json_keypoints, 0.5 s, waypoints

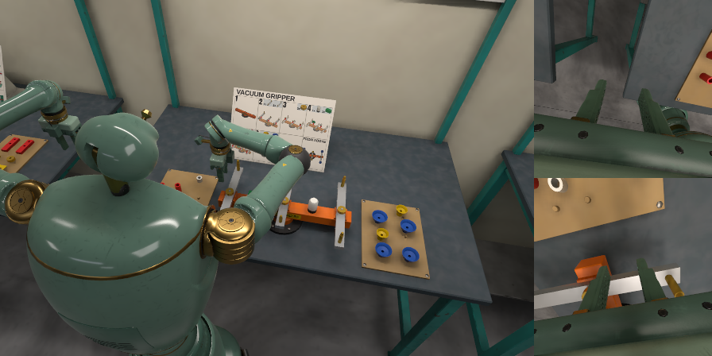R 478 -93 122, 0 0 -100, 100 -2 0, 37. L 391 402 242, 0 0 -100, -1 -100 0, 45. Base. Camera -360 -377 1019, 69 10 -72, 17 -99 3
{"right": {"points": [478.5, -92.6, 241.6, 449.3, -92.2, 121.7, 506.5, -93.3, 121.4]}, "left": {"points": [390.2, 402.4, 362.5, 390.2, 369.9, 242.5, 391.0, 434.6, 242.4]}, "base": [0.0, 0.0, 0.000]}

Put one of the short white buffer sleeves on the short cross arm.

{"right": {"points": [529.7, 24.1, 181.7, 501.1, 24.9, 61.7, 558.3, 23.8, 61.7]}, "left": {"points": [390.2, 402.7, 362.3, 390.2, 370.1, 242.4, 391.0, 434.8, 242.3]}, "base": [-0.1, 0.0, 0.000]}
